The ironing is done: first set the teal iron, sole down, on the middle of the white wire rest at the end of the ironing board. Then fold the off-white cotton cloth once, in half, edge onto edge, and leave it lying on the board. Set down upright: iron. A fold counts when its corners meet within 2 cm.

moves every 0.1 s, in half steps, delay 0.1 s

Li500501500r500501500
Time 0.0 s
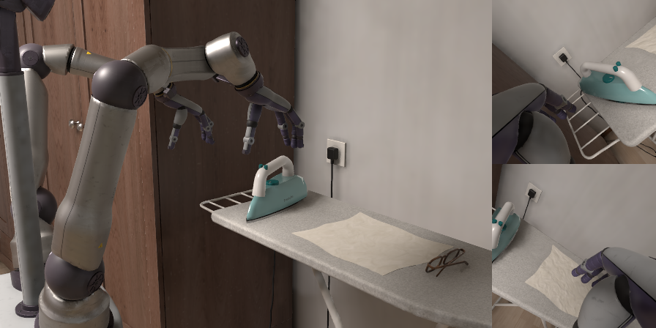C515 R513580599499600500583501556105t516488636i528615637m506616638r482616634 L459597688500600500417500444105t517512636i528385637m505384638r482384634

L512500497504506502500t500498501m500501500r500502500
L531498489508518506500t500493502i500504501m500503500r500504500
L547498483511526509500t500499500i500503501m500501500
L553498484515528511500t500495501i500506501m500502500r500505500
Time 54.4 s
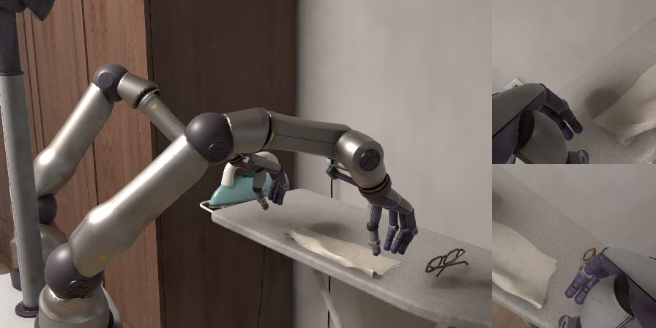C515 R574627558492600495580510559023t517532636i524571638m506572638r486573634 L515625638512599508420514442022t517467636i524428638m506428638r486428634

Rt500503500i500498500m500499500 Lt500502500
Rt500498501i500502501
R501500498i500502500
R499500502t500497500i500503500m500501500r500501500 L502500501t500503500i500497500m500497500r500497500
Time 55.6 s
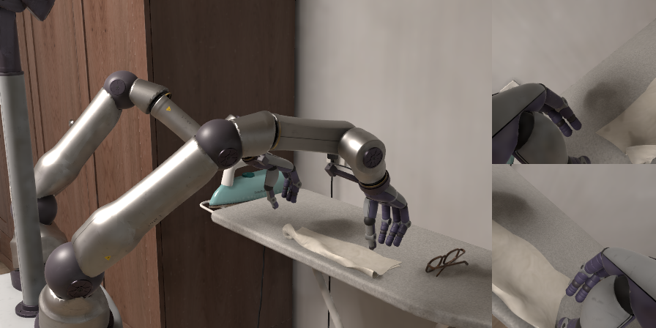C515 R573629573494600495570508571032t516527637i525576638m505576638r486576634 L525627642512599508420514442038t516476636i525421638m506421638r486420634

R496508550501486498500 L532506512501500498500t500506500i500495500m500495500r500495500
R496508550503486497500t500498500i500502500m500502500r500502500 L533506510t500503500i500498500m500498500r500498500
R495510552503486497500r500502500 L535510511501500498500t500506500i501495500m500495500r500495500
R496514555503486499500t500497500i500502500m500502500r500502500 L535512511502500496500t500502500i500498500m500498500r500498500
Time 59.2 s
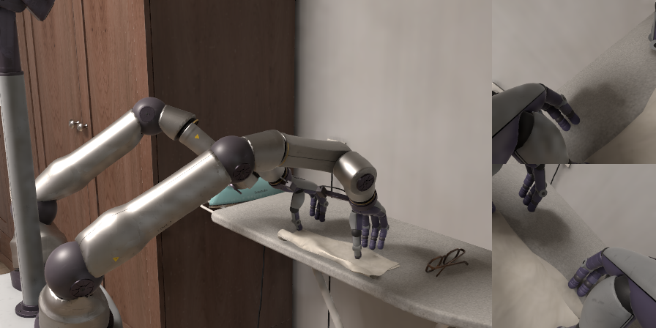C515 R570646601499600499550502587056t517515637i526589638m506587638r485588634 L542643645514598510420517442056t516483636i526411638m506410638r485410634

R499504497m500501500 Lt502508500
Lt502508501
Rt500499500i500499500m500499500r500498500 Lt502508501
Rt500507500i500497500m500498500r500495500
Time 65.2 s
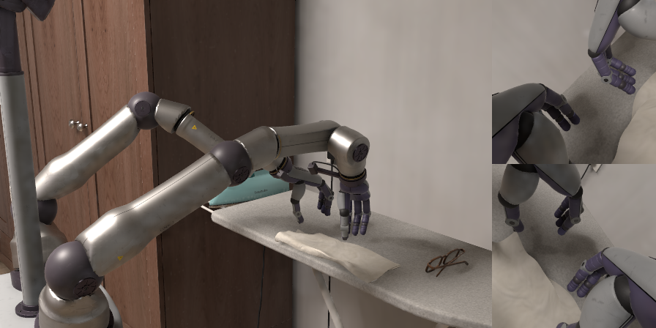C515 R560639612493598481535520592044t517522637i525582638m506585637r485583634 L544635641516599506407517466059t517487637i526411638m505410638r485410634

R482520512491494505500t500498500i500501500m500498500 L505490498500514500500
R489524504i500500501 L502494501
R496516500i500501500 L500496500500502500500
R498504499 L500498500
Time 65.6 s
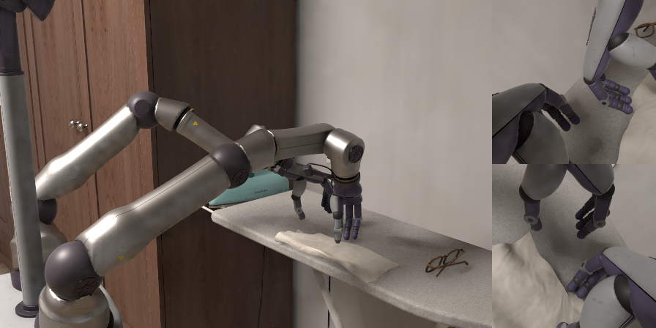C515 R557643613492597477532524592045t516521637i525582638m505583637r485583634 L545633640516599505405517473059t517487637i526411638m505410638r485410634

R500500500
hold
R500502500
R498506499
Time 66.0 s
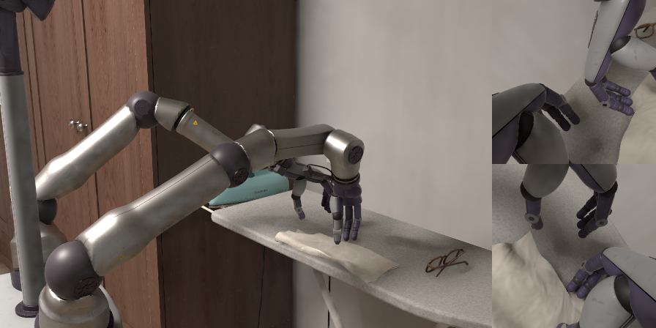C515 R557643613492597477532524592045t516521637i525582638m506583637r485583634 L545633640516599505405517473059t517487637i526411638m506410638r485410634

R499512497
R499512497
R499508497
hold
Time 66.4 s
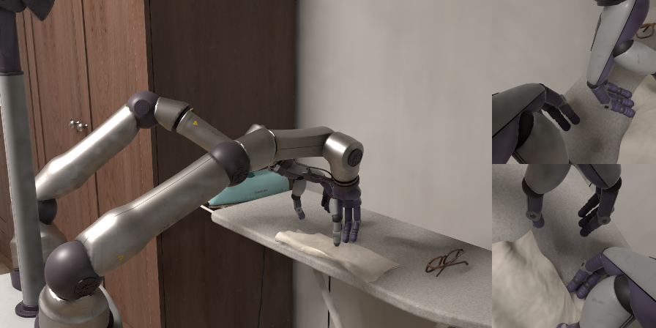C515 R557644613492597478532523592045t516521637i525582638m506582637r485583634 L545633640516599505405517473059t517487637i526411638m505410638r485410634

R501506498
Rm500500501
R500506500
R503506503497508501500
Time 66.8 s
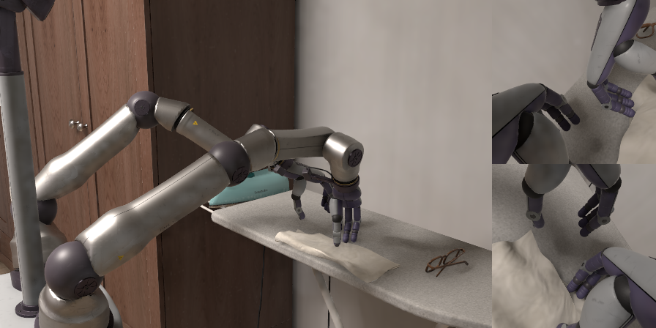C515 R557644613492597478532523592045t516521637i525582638m506582638r485583634 L545633640516599505405517473059t517487637i526411638m506410638r485410634

R503506508497518501500
R504506511498524499500
R506506511500524500500m500503501
R505508513500524500500i500503501
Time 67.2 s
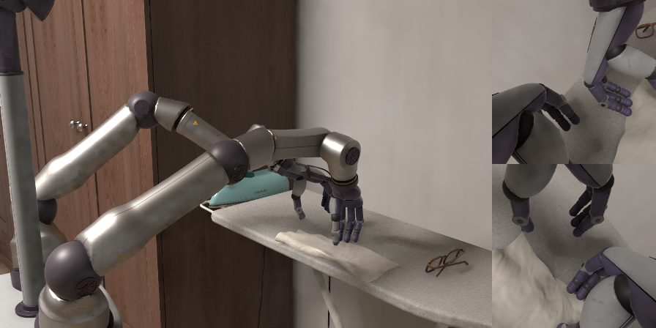C515 R558644615489597479545524586043t516521637i525580638m505580637r485583634 L545633640516599505405517473059t517487637i526411638m505410638r485410634

R507508514500524500500i500504501m500504501
R507508514500522500500m500505501
R505508513499522502500i501506501m500506501
R502508510i501507501
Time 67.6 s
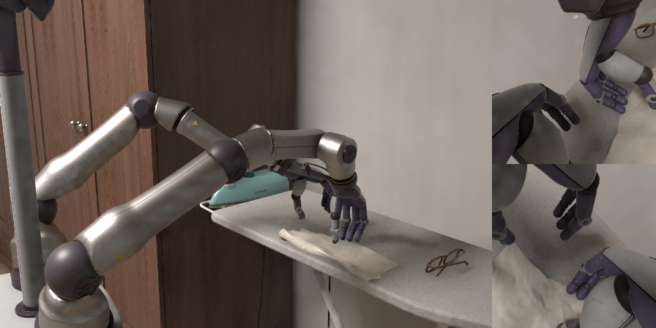C515 R559645617485597482559524577042t517521637i525578638m506580637r485583634 L545633640516599505405517473059t517487637i526411638m506410638r485410634

R500508504498504499500i501508501m500506502
Ri501509501m500506502
Rm500507502
R499508502499500502500i501509501
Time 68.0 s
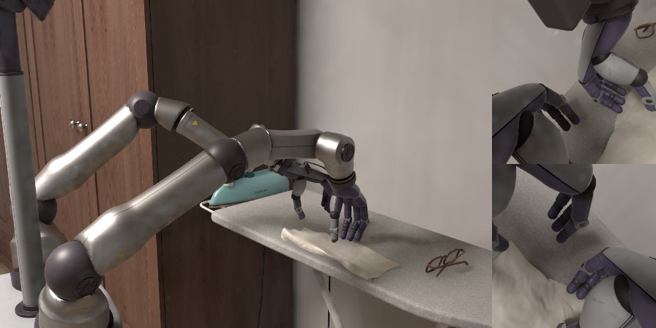C515 R559644618485597482561523576043t517521637i525579638m506581637r485583634 L545633640516599505405517473059t517487637i526411638m505410638r485410634

Ri501509501
R499510502
Ri501509500
Rm500506501 L502502501500508500500t500499500i500501500m500501500r500501500
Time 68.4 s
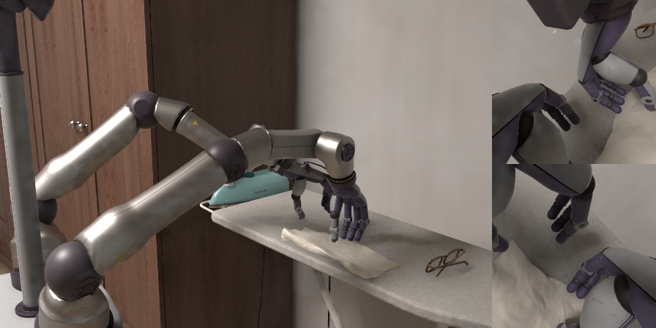C515 R559644618485597482561523576044t517521637i525581638m505582638r485583634 L545633640516599505405517473059t517487637i526411638m505410638r485410634

L502504501500522500500
L502504501498530499500t500497500r500502500
Ri501507501m500506502 L502504501498532499500t500493500i500504500m500502500
L501504503500532500500t500499500i500501500m500501500r500502500
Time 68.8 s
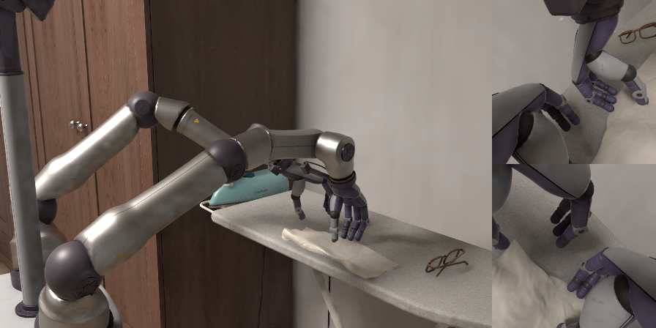C515 R559644618485597482561523576045t517521637i525583638m505583638r485583634 L545634640517599501402517492054t517483637i526413638m505412638r485412634

L503506503500530500500i500501500m500501500
L502506501500530500500t500501500i500501500m500501500
L503508499502532501500t500497500r500501500
L503508499502534501500t500493500i500504500m500502500r500502500
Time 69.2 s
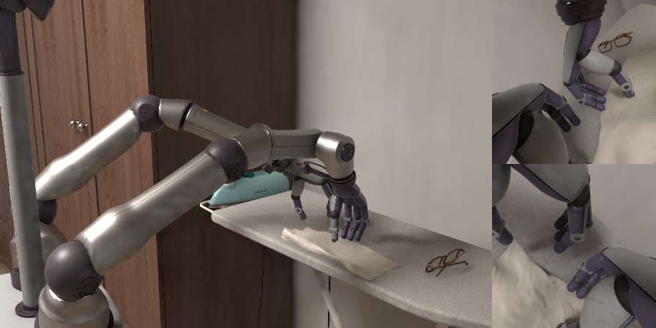C515 R559644618485597482561523576046t517521637i525583638m506583638r485583634 L546635640517598498402518511053t517484637i526414638m506413638r485413634

Ri501506501 L503512499499536502500t500499500i500501500m500501500
L503510499497538501500m500502500
L501516498498536499500m500501500
Rm500505501 L499524502500532500500
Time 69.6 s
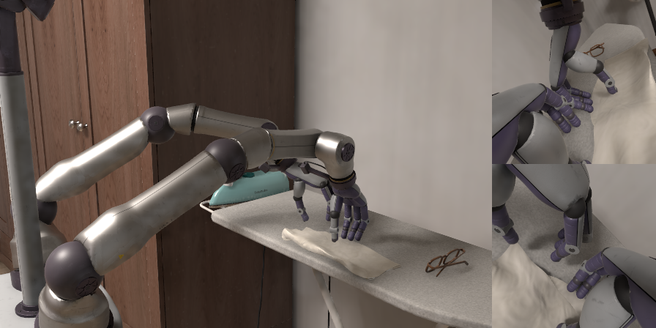C515 R559644618485597482561523576045t517521637i525583638m506583638r485583634 L547637640516598493409518538049t516481637i525416638m506415638r485415634

Ri501506500 L499522502500522500500
hold
hold
Ri500505501
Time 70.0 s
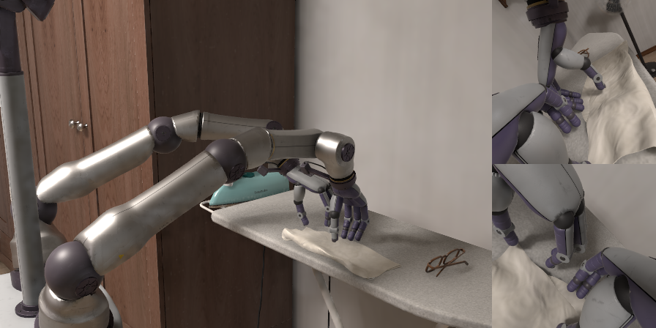C515 R559644618485597482561523576045t517521637i525583638m506583638r485583634 L546640640516598492415518549050t516482637i526415638m506415638r485415634

hold
hold
hold
L500502500
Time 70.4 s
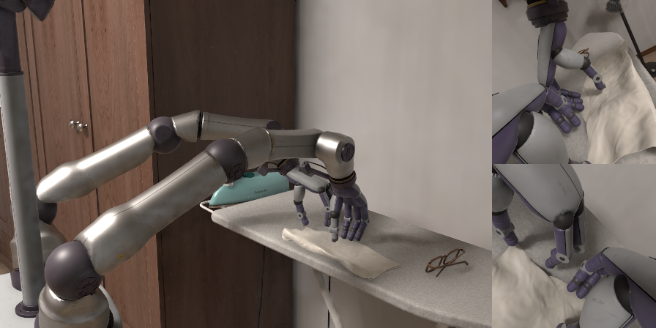C515 R559644618485597482561523576045t517521637i525582638m505583638r485583634 L546640640516598491415518549050t516482637i526415638m505415638r485415634

Rm500504501 L502510501
L504516502
L502514501
L500506500
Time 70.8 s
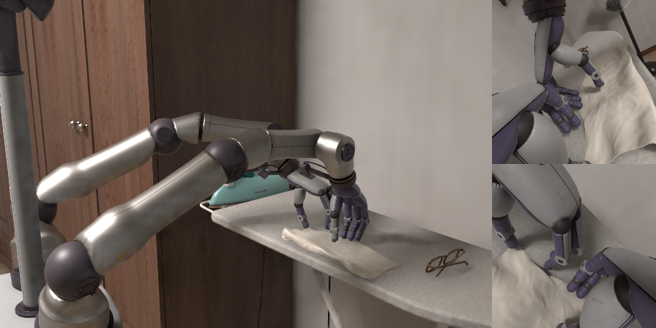C515 R559644618485597482561523576045t517521637i525582638m506583638r485583634 L547642640516598491415518549050t517482637i526415638m505415638r485415634

L500506500
Ri500505500
L495504496
Rm500503501 L491504492
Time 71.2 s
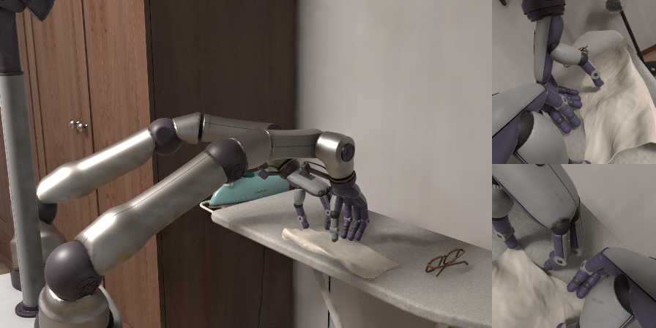C515 R559644618485597482561523576045t517521637i525582638m505583638r485583634 L546643640516598492415518549049t516481636i526415638m505415638r485415634

L488504488
L486504487t502502501
Ri500504500 L486504487
L487506490t503503501
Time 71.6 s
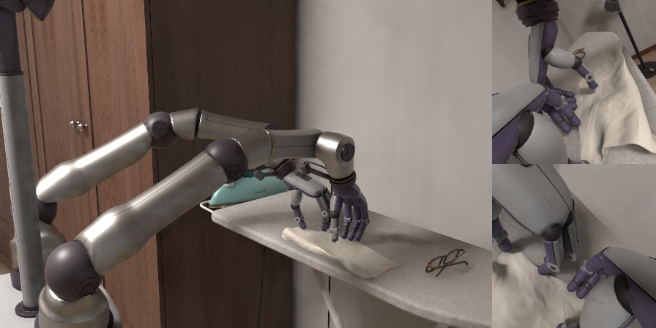C515 R559644618486597482561523576045t517521637i525582638m505583638r485583634 L544643638516598492415518549048t515480637i526415638m505415638r485415634

hold
L497506497t504504500
Lt504505500
hold
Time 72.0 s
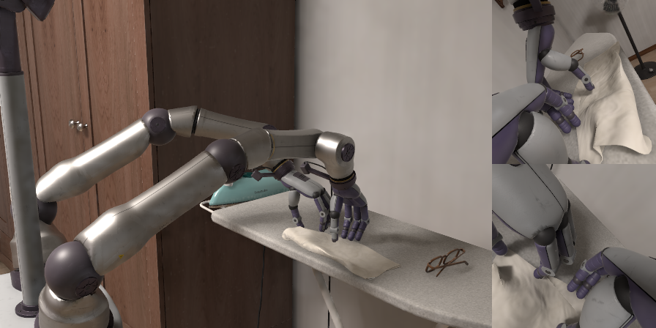C515 R559644618486597482561523576045t517521637i525583638m506582638r485583634 L543643637516598492415518549049t516481637i526415638m506415638r485415634

hold
Ri500503501 L500496500t503504501
L498492499497500501500t503505501
L496490505492492503500t502503500
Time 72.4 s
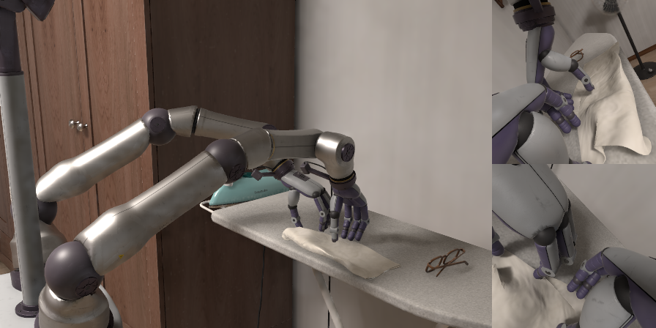C515 R559644618486597482561523576045t517521637i525582638m505582638r485583634 L542642636515598491415518549053t519485637i526415638m506415638r485415634

L493490510485482504500t499499500i500499500m500499500r500499500
L490490513481478503500t498498500
L489490510479476504500i500498500m500499500r500498500
L490494509479476504500i500499500m500499500
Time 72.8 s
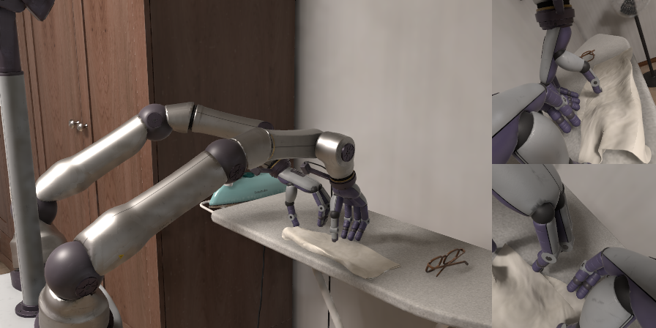C515 R559644618485597482561523576045t517521637i525582638m506582638r485583634 L540640638515597481408520533053t517484637i526414638m506414638r485414634

L489498506480476502500t499501500i500499500m500499500
L488504502480476502500i500499500m500499500
L489506500478478501500m500499500r500499500
Rm500504501 L492510499480480500500
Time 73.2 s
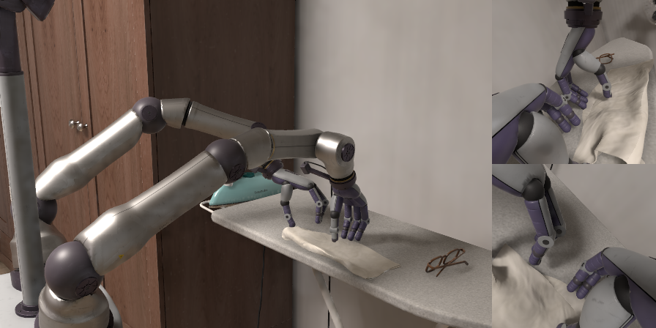C515 R559644618485597482561523576045t517521637i525582638m506582638r485583634 L538640638518593468403523513055t517484637i526413638m506413638r485413634

L492508499485482500500
hold
L500500500498498499500
hold
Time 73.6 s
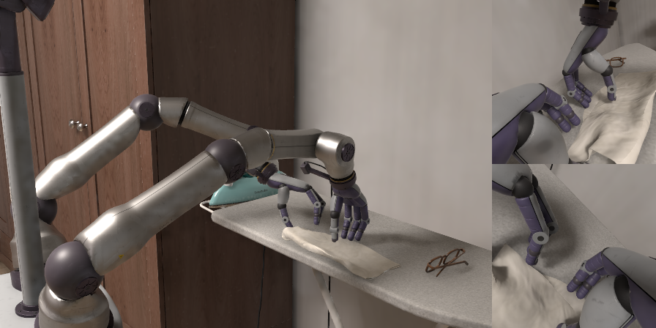C515 R559644618485597482561523576045t517521637i525582638m505582638r485583634 L537641638521591463403524503055t517485637i526413638m506413638r485412634

hold
L507502490
L512502481
L517500477
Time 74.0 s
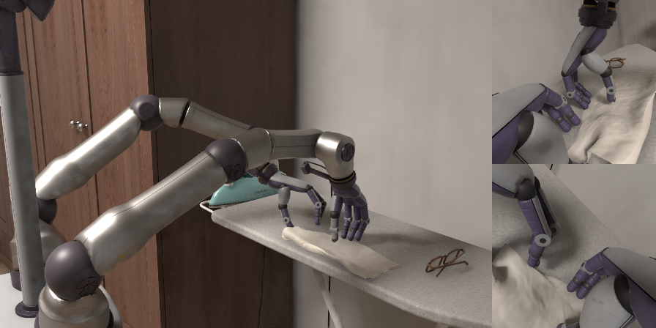C515 R559644618485597482561523576045t517521637i525582638m506582638r485583634 L538641636521591463403524504055t517485637i526413638m505413638r485412634

L518500478
L520500478
L521500483
Ri500503500 L519500486
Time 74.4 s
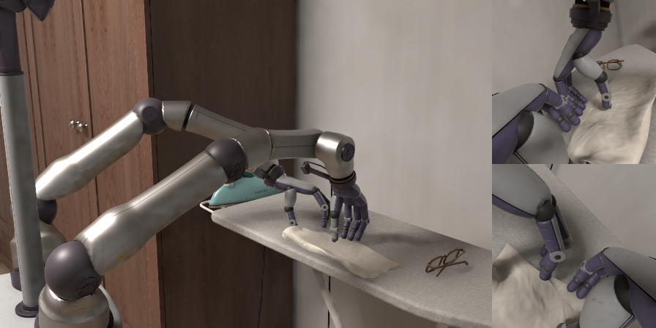C515 R559644618485597482561523576045t517521637i525582638m505582638r485583634 L542641631521591463403524504055t517485637i526413638m505413638r485412634

Rm500505501 L517502490
hold
hold
hold
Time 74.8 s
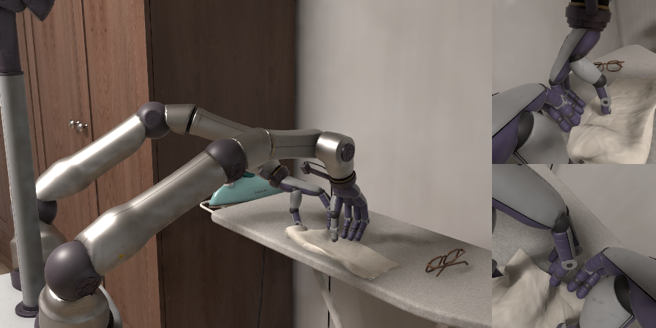C515 R559644618486597482561523576045t517521637i525582638m506582638r485583634 L545641630521591463403524504055t516485637i526413638m506413638r485412634

hold
L502500501
Ri500502501 L506504502
L508508501
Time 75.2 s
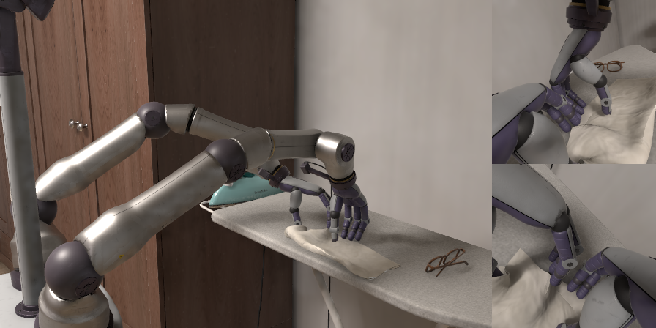C515 R559644618486597482561523576045t517521637i525582638m505582638r485583634 L545641630521591463403524504055t517485637i526413638m506413638r485412634

L506508501
hold
Rm500504501 Lt500499499
L502506501
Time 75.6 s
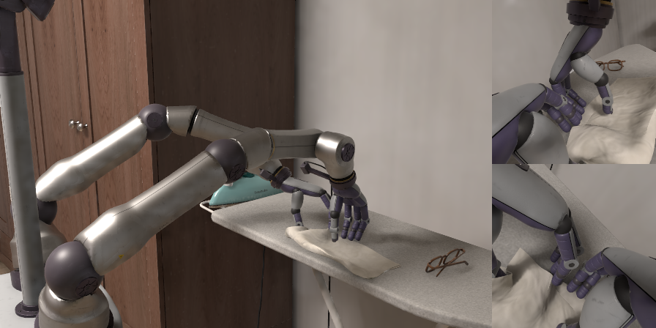C515 R559644618486597482561523576045t517521637i525582638m506583638r485583634 L546642630521591463403523504056t517485637i526413638m505413638r485412634

L500504509t499499499
L501504518
Rm500503501 L502506525t498500500
Ri500502500 L504508526
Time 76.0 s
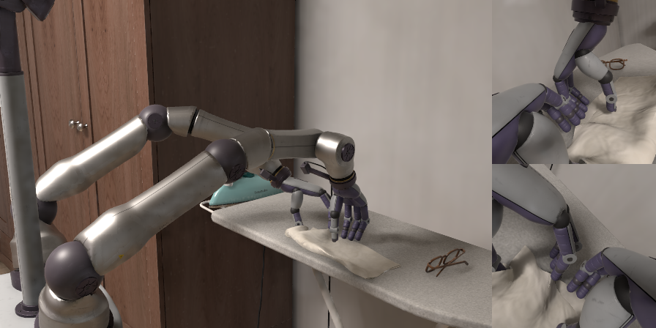C515 R559644618486597482561523576045t517521637i525582638m505583638r485583634 L546642633521591463403524503054t518484636i526413638m506413638r485412634

L506508527t497501501
L507510525t495502501
L504510515
L503510508501500498500t492503500
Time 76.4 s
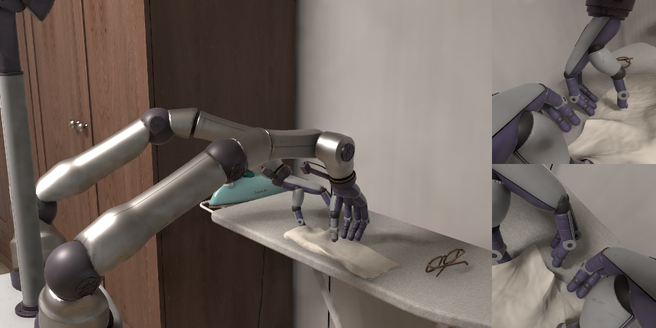C515 R559644618486597482561523576045t517521637i525582638m506583638r485583634 L547642638520591463403523503053t522483637i526413638m506413638r485412634

Lt490503500
Ri500502500 Lt489503500
L501510503t488503499
Rm500502501 L500508511t487504499
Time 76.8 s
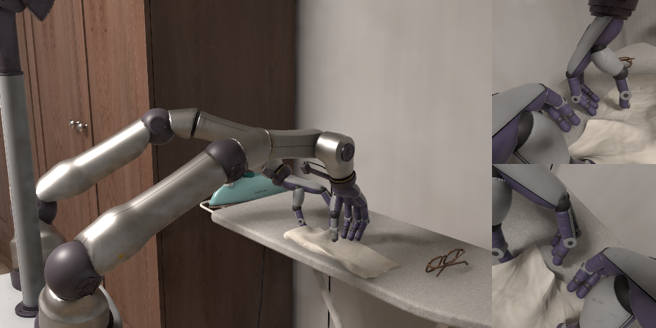C515 R559644618486597482561523576045t517521637i525582638m505583638r485583634 L547642638521590463403524503054t521483637i526413638m505413638r485412634

L501508518t487504499
L504510521
L504510521t490505499
L503512523
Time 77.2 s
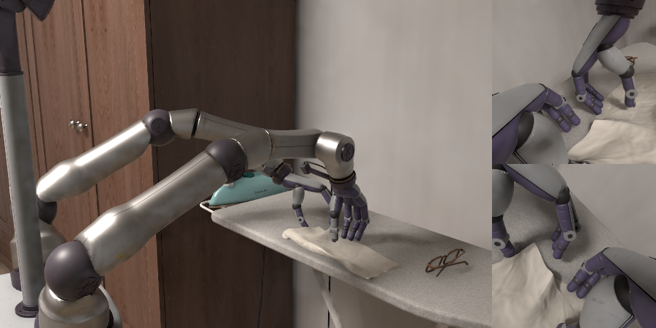C515 R559644618486597482561523576045t517521637i525582638m505583638r485583634 L548642642521590463403524503054t517483637i526413638m505413638r485412634

L504512521
L505512519t490505500
L503512519
L501512513
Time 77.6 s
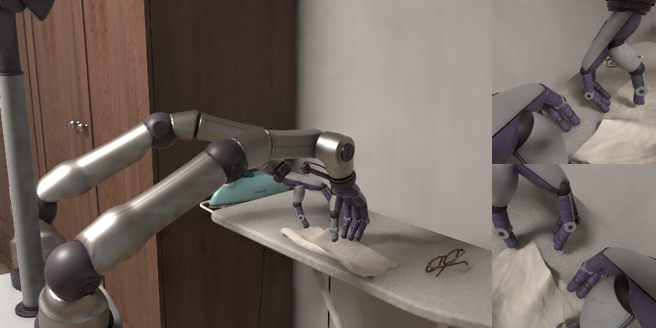C515 R559644618486597482561523576045t517521637i525582638m505583638r485583634 L548642645521590463403524503054t517484637i526413638m505413638r485412634

Lt490506500
Ri500501500m500501501
L500514504t490507499
hold
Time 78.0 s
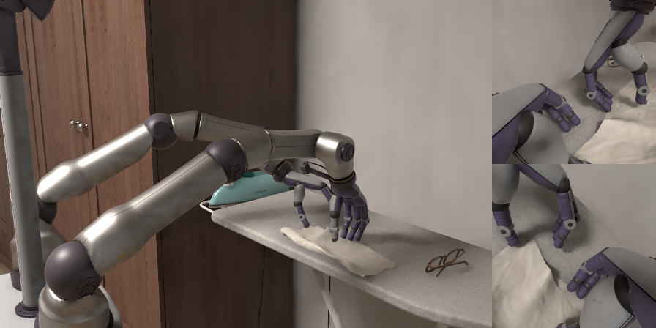C515 R559644618486597482561523576045t517521637i525583638m506583638r485583634 L548642646521590463403524503053t517483637i526413638m505413638r485412634

L504512506t489508499
L508510508
L507510509t489507499
L507510509
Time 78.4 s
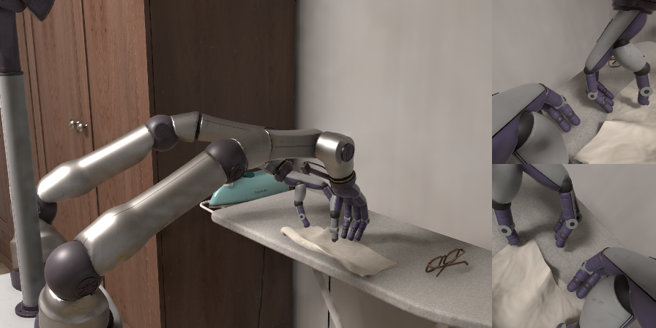C515 R559644619486597482561523576045t517521637i525583638m505583638r485583634 L549642646521590463403523503057t517486637i526413638m506413638r485412634

L506506507
Ri500500501 L505500504t489504499
L506492502t490503499
L512488503t494502499
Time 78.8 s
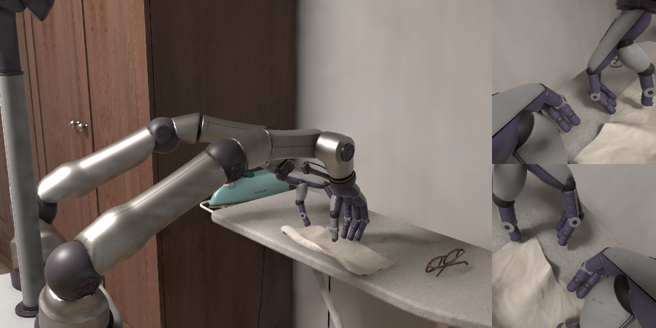C515 R559644619486597482561523576045t517521637i525582638m506582638r485583634 L550641647521591463403524503060t508489636i526413638m506413638r485412634

L520488500t503498500
L525496498t508496501
Ri500500499 L520500498t508496501
L513504499t506497501
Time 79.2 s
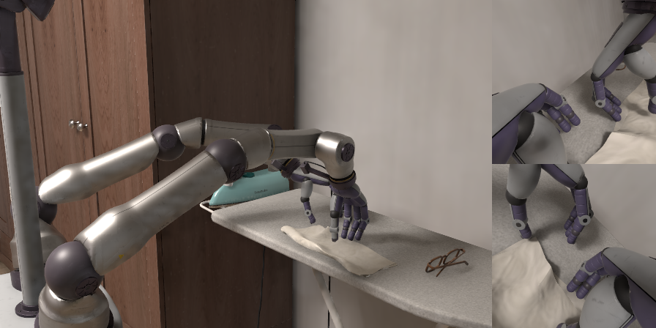C515 R559644619486597482561523576045t517521637i525582638m506582638r485583634 L555640647521591463403524504057t514487637i526413638m505413638r485412634

Rm500501500 L506502501t503498500
hold
hold
hold
